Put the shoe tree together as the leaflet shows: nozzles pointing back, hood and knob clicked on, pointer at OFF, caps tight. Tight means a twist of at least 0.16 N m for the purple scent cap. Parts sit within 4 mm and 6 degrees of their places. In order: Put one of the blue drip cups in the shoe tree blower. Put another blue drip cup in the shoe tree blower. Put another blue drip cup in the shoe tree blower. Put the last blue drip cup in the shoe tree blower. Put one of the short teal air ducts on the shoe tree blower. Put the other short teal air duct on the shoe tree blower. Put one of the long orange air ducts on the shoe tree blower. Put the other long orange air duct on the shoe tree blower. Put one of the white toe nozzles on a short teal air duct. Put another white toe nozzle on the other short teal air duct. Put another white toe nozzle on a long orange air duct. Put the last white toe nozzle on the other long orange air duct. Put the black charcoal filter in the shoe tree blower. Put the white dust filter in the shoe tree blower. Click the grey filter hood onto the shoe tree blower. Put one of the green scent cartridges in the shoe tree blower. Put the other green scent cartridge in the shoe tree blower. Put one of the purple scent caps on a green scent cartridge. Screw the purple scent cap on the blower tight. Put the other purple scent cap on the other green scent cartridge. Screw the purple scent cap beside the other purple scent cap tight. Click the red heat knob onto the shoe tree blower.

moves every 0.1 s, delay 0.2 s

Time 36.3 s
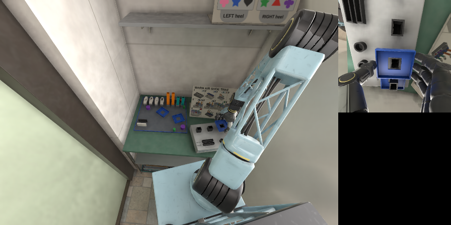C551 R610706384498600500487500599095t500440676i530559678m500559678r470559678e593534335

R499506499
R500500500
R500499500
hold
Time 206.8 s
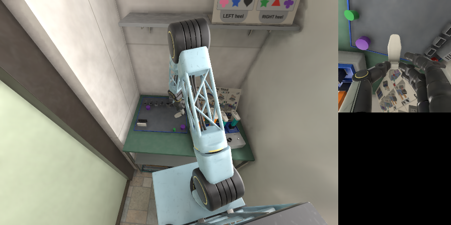C551 R530708422530594515480491597016t500479676i530533678m500518679r470533678e511543354

R486503504499521475500
R484504503498515473500
R485503502497508473500
R485504500496503473500
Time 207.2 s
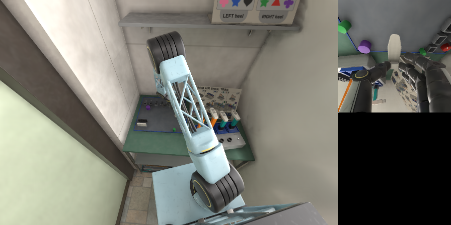C551 R526708423558581502506492600016t500479676i530533678m500518679r470533678e491558357

R484505501495501473500
R482506501495500474500
R485507501495500477500
R489508500496500482500
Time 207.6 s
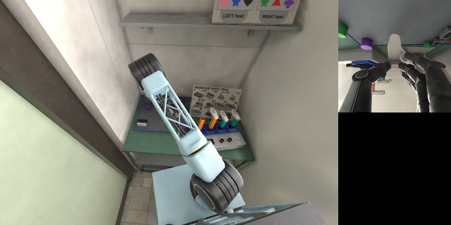C551 R520709424583556495509495599016t500479676i530533678m500518679r470533678e473580359

R495508500497500487500
R497507501498499492500
R497505501
hold
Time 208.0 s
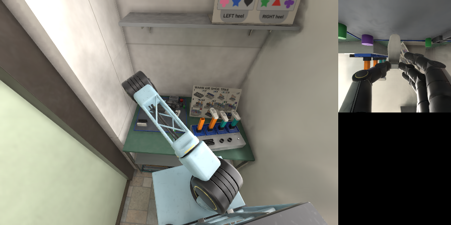C551 R516711424593537493509497600016t500479676i530533678m500518679r470533678e465595359

hold
R500500500
hold
hold
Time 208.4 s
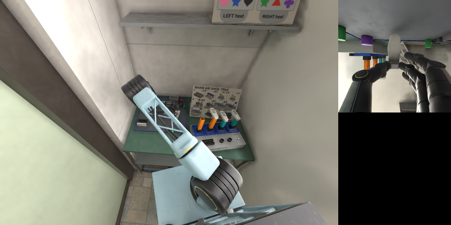C551 R516712424593535493508498600016t500479676i530533678m500518679r470533678e465596359

R500501500
R500504500
R500506500
R501507500
R501506499
R501505499
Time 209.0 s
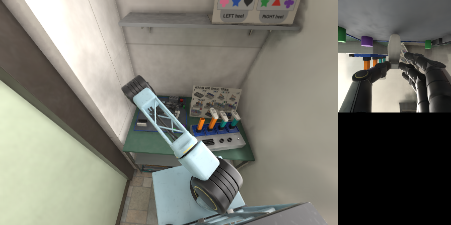C551 R515713424593535493508498600016t500479676i530533678m500518679r470533678e465597360

R500500500
hold
hold
hold
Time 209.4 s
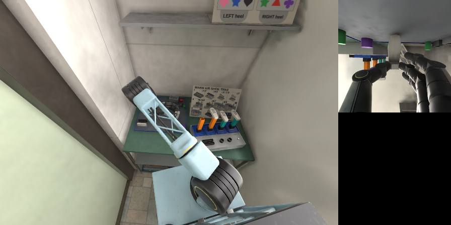C551 R515714424593535493508498600016t500479676i530533678m500518679r470533678e464598360

hold
hold
R499500500501500502500
R497500501501500504500
R495500502502500507500
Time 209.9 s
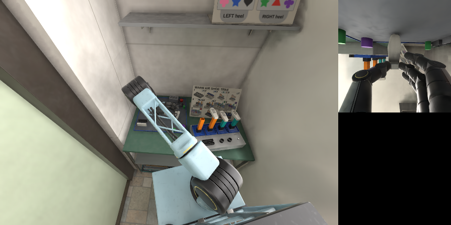C551 R515714424593536493508498600016t500479676i530533678m500518679r470533678e465598360

R493500502502500510500
R490500502502500513500
R489500501503501514500
R488501503503501515500
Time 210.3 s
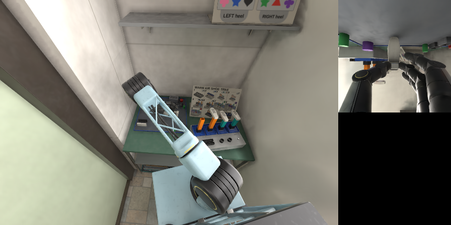C551 R512715425588547494508496600016t500479676i530533678m500518679r470533678e467591360

R488502503503500516500
R489503503503500517500
R489504502503500517500
R489505502503500517500
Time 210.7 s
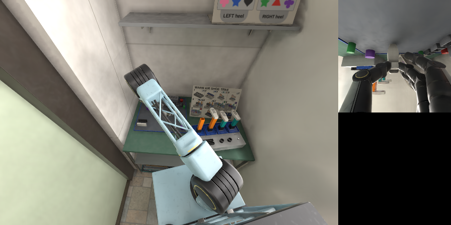C551 R507716426576565497510494599012t500480676i530533678m500515678r470533678e473580359

R489505502503500517500
R490504503504500517500
R491505503503500517500
R492506502503500517500
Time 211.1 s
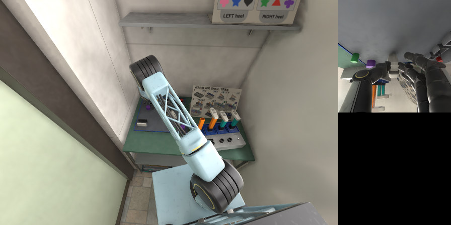C551 R502719427560580500511491599010t500481675i530533678m500514678r470533678e481571360

R493507502503501517500
R493508500503501517500
R494508501503500517500
R495509500503500516500
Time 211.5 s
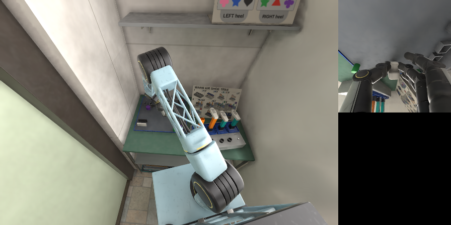C551 R498722428540591503514490599010t500481676i530533678m500514678r470533678e491564361

R496509500503500516500
R497509500503500515500
R498509500503500515500
R498508500503500514500
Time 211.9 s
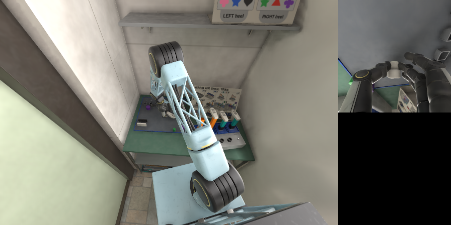C551 R496726428521598508516489598010t500481676i530533678m500514678r470533678e502560364

R499508500502500512500
R499508499501500509500
R499507499501500506500
R499506500
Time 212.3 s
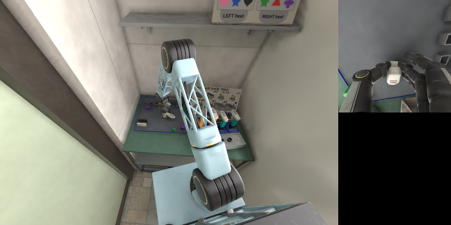C551 R495729428505599511518488598010t500481675i530533678m500514678r470533678e513559368

R500504500
hold
hold
R500500500
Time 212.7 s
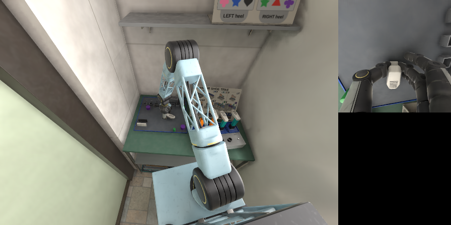C551 R494731428503599512518488598012t500481676i530533678m500516678r470533678e514560369

hold
hold
hold
R500500500t500499500m500499499
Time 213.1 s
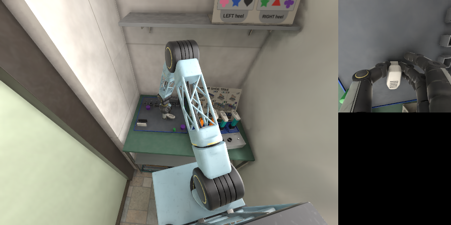C551 R494731428503599512518488598014t500480676i530533678m500517679r470533678e514560369

R501501500t500501500m500499500
Rt500501500m500499500
R501501500t500501500i500501500m500499500r500501500
Rt500500499i500502500m500499499r500502500
Rt500499499m500500499
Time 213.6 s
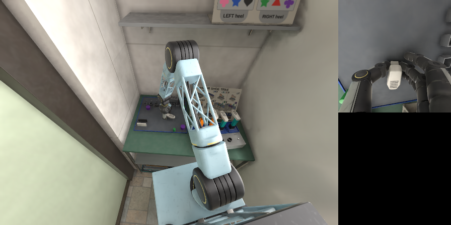C551 R494731428502599512518488598018t500478676i530533678m500520680r470533678e514561369

Rt500497500i500504500m500502499r500504500
Rt500490500i500507500m500507499r500506500
Rt500483500i500509500m500514499r500509500
Rt500478499i500510500m500516499r500510499
Rt500480500i500506500m500511500r500506500
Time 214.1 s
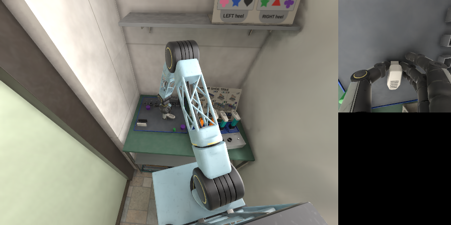C551 R494731428502599512518488598023t500476676i530537678m500522679r470537678e514561369

Rt500484500i500502500m500505500r500502500
Rr500499500
Rt500493500i500498500r500497500
Rt500496501i500497500r500497500
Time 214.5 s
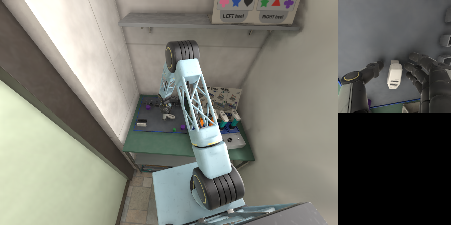C551 R494731428502599511518488598057t500456675i530545678m500537678r470545678e515560369

Rt500498501i500497500r500497500
Rt500500501i500497500r500497500
R500501499t500501501i500497500r500497500
R502498499499499503500t500502501i500497500r500497500
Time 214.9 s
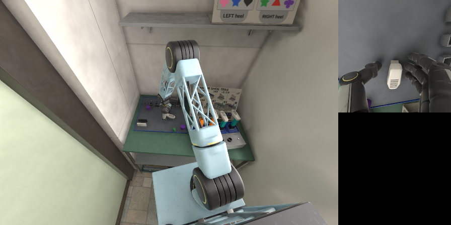C551 R494731428502599511518489598059t500455675i530543678m500537678r470542678e515560369

R505494499499498505500t500502501i500497500r500497500
R512494500498497508500t500504501i500497500r500497500
R515497499498497509500t500504500i500497500
R516500499498497509500
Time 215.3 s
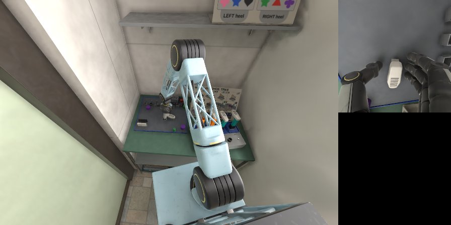C551 R496729428498599510517490598057t500456676i530540678m500537678r470539678e520560370

R513500499498498508500t500502500
R507500499
R503500500
R500500500
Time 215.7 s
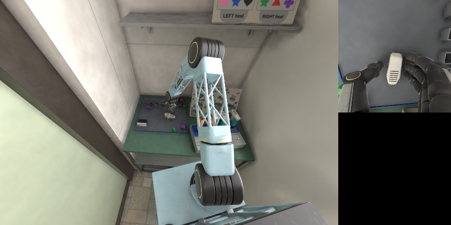C551 R501729427487599507514495599054t500460676i530537678m500537678r470538678e541560373

hold
hold
hold
R500499500t500502500i500498500m500498500r500498500
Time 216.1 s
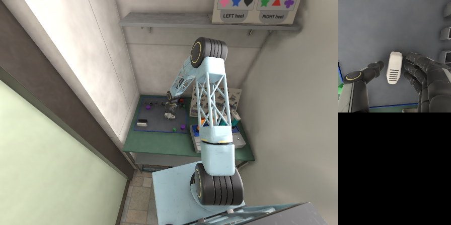C551 R501729427486599507514495599053t500460676i530537678m500537678r470538678e542560374

R501498500t500506500i500494500m500494500r500494500
Rt500509500i500491500m500491500r500491500
Rt500511500i500489500m500489500r500489500
Rt500503499i500498499m500498499r500498499
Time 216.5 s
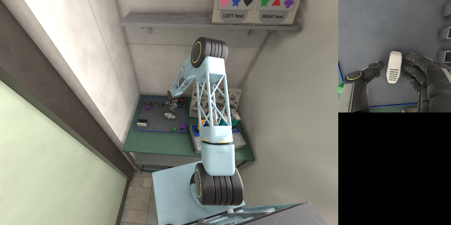C551 R501729427486599507514495599044t500465676i530532678m500532678r470533678e542560373

Rt500511497i500495498m500495498r500494498
Rt500501500i500497500m500497500r500497500
Rt500505499i500498500m500498500r500498500
Rt500512497i500494499m500494499r500494499
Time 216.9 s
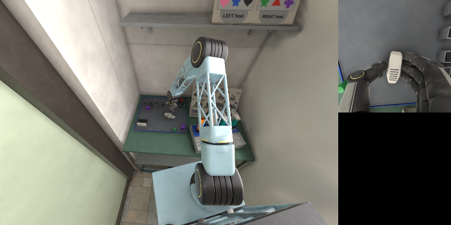C551 R501729427486599507514495599032t500471675i530527677m500527677r470527678e542560373

Rt500521492i500491497m500490497r500490497
Rt500519493
Ri500490497m500489497r500489497
Rt500516495
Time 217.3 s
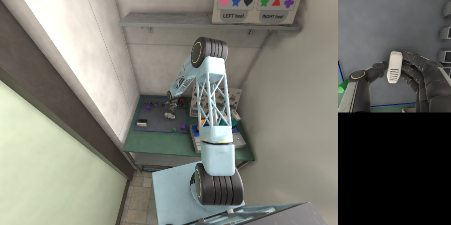C551 R501729427486599507514495599030t500473675i530526678m500526678r470527678e542560373

Rt500515495i500491498m500490497r500490497
hold
R500494499t500515495i500492498
R501484499m500491498r500491498
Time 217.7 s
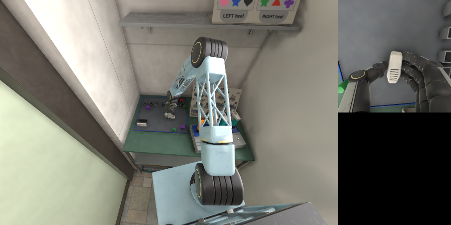C551 R501729427486599507514495599030t500473675i530526678m500526678r470526678e542560373

R504469497501497500500t500514496
R509454494500493500500
R517448489500485498500m500492498
R526451484500475497500t500514496i500493498r500492498
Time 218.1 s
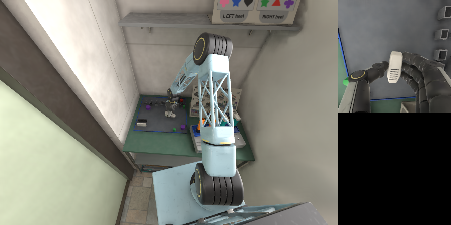C551 R503718426486599507510494599030t500473675i530525678m500526678r470526678e546552367

R532459480500468495500t500513496
R536464477500466495500i500494498m500493498r500493498
R536467474501465495500t500512496
R536469473501465495500
